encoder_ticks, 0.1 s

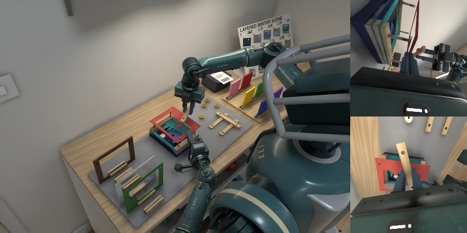R joints 101 31 -102 88 -80 84 -54, 508 -137 953, 0 0 -100, -95 -33 0, 17. L joints 20 20 -67 112 -51 -41 -16, 445 -70 903, 85 -52 0, 0 0 100, 1. Torso joints 368. Base. Camera 9 515 1694, 48 -55 -69, -73 -68 3
3195,2399,883,3045,1136,2999,1435,17,2280,2274,1286,3320,1472,1584,1862,1,368,0,0,2048

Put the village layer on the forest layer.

3208,2338,863,2989,1162,2987,1524,0,2284,2275,1286,3325,1480,1580,1856,0,365,0,0,2048
